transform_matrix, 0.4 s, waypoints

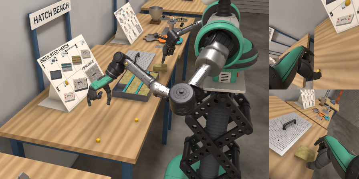R 344 -360 83, 20 2 -98, 11 -99 0, 48, tips 15 3 125, 15 90 126, 6 44 74, -10 40 66, -22 39 59. L 502 364 142, -7 18 -98, -91 -42 -1, 44, tips 15 -6 124, 15 -87 126, 6 -44 74, -10 -40 66, -21 -39 59. Base. Camera 61 1415 831, 22 -85 -48, -96 -26 1
right matrix: 0.974 0.115 0.196 0.344 0.113 -0.993 0.019 -0.360 0.197 0.003 -0.980 0.083; gripper: 0.048; thumb: 0.015 0.003 0.125; index: 0.015 0.090 0.126; middle: 0.006 0.044 0.074; ring: -0.010 0.040 0.066; little: -0.022 0.039 0.059
left matrix: 0.411 -0.909 -0.067 0.502 -0.891 -0.416 0.182 0.364 -0.193 -0.015 -0.981 0.142; gripper: 0.044; thumb: 0.015 -0.006 0.124; index: 0.015 -0.087 0.126; middle: 0.006 -0.044 0.074; ring: -0.010 -0.040 0.066; little: -0.021 -0.039 0.059
base: 0.000 0.000 0.000

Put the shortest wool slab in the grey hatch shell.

right matrix: 0.974 0.116 0.194 0.344 0.114 -0.993 0.019 -0.361 0.195 0.004 -0.981 0.074; gripper: 0.049; index: 0.015 0.090 0.125; little: -0.021 0.039 0.059
left matrix: 0.511 -0.849 -0.134 0.498 -0.779 -0.523 0.346 0.476 -0.364 -0.072 -0.929 0.139; thumb: 0.015 -0.005 0.124; index: 0.015 -0.088 0.126
